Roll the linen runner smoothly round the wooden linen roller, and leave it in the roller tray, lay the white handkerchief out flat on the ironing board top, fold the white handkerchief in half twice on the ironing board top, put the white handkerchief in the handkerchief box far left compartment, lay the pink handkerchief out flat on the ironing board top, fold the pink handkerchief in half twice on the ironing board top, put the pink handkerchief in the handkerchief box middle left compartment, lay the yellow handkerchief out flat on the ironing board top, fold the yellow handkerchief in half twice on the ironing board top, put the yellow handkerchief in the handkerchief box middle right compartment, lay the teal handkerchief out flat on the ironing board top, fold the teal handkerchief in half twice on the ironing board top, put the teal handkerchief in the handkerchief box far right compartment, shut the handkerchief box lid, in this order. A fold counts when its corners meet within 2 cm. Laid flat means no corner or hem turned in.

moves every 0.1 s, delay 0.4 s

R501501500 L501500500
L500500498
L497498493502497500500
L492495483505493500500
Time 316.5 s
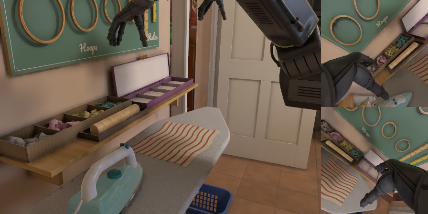C517 R548497531500600500413500550081t513490603i518589604m503589605r489590602l476588586e642451536 L477514455500600500587500451081t513510603i518411604m503411605r489410602l476412586e527470374

L485491470508487499500e509507478
L479489456512481498500e513512469
L474488442517476497500e516518461
L471490431522471496500e518528453
L471496423526468493500e520539449
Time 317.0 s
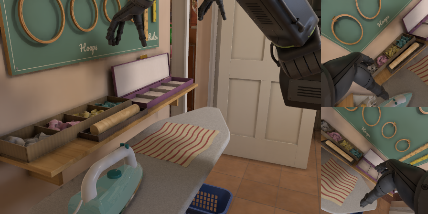C517 R547497532500600500413500550081t513490603i518589604m503589605r489590602l476588586e642451536 L476513454500600501588501453081t513510603i518411604m503411605r489410602l476412586e527471373

L472506420531466490500e519551449
L474519423535466486500e516563452
R501500499 L476533435539467483500e510575460
L478549455540471479500e502585472
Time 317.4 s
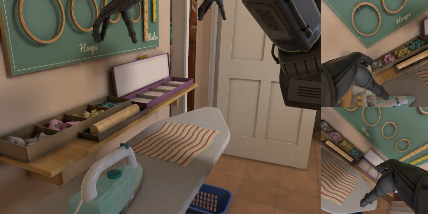C517 R547497532500600500413500550081t513490603i518589604m503589605r489590602l476588586e642451536 L467509436501598521597504478081t513510603i518411604m503411605r489410602l476412586e533478358

L480564481536478478500e493589488
L482576508528488479500e480591506
R501501501 L487584534517498482500e474576519
L493583560508508486500e466565533
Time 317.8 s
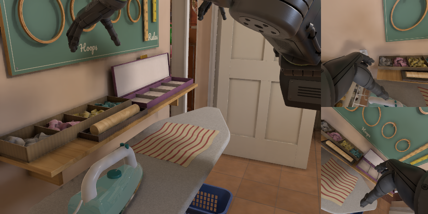C517 R547497531500600500413500550081t513490603i518589604m503589605r489590602l476588586e642451536 L459512416500586551599494509081t513510603i518411604m503411605r489410602l476412586e537493346

L501576584501516490500e459550546
L509565602496522495500e455538557
L516552614491526500500e453524565
L524539618487528505500e453509571
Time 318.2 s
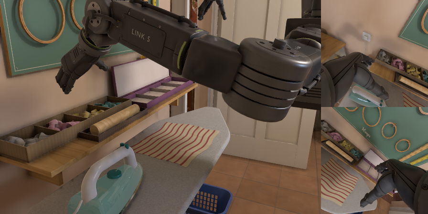C517 R547497531500600500413500550081t513490603i518589604m503589605r489590602l476588586e642451536 L453535415507562578592465520081t513510603i518411604m503410605r489410602l476412586e531525347

L529527616484529509500e455495575
L532516607481530514500e460481575
L531508595478529518500e466470574
L528501580477526522500e473461570
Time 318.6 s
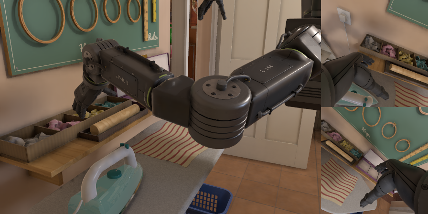C517 R547497531500600500413500550081t513490603i518589604m503589605r489590602l476588586e642450536 L455554441526563574591459503081t513510603i518411604m503410605r489410602l476412586e521534360

L522496566476523524500e481455564
L516492551477520525500e487452556
L509490539478517525500e494453549
L503488528480514524500e498456543
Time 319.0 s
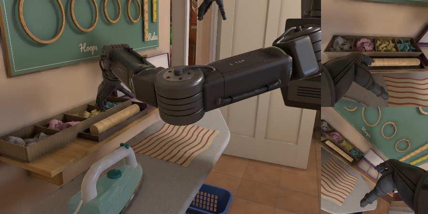C517 R547497531500600500413500550081t513490603i518589604m503589605r489590602l476588586e642451536 L464561474538578551593467481081t513510603i518411604m503410605r489410602l476412586e508531382

L499487520483511522500e501461535
L497487513486509519500e503467527
L497489508489506515500e504474520
L497492504492504510500e503482514
